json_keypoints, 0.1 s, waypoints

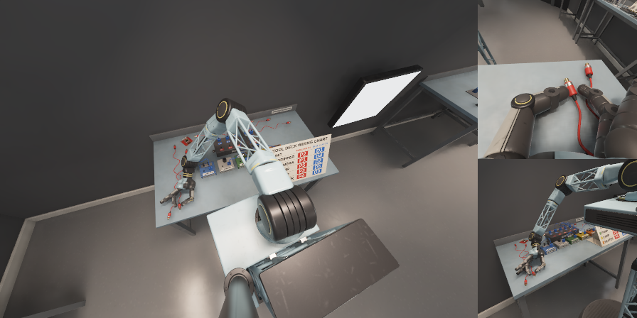R 415 385 860, -74 45 -50, 42 89 18, 18, tips 0 9 163, 30 129 153, 0 50 178, -30 124 158. Camera 3 176 1889, 49 -21 -85, -40 -92 0
{"arm": {"points": [504.3, 331.0, 919.8, 407.4, 367.8, 856.3, 423.2, 401.6, 863.1], "thumb": [0.0, 9.0, 163.1], "index": [30.3, 128.8, 153.0], "middle": [0.0, 50.2, 178.1], "ring": [-30.3, 124.1, 157.6]}}

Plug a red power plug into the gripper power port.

{"arm": {"points": [503.8, 330.4, 919.3, 406.3, 365.6, 855.5, 423.5, 402.6, 863.0], "thumb": [0.0, 5.6, 165.7], "index": [30.3, 128.3, 153.5], "middle": [0.0, 50.9, 178.1], "ring": [-30.3, 124.9, 157.0]}}
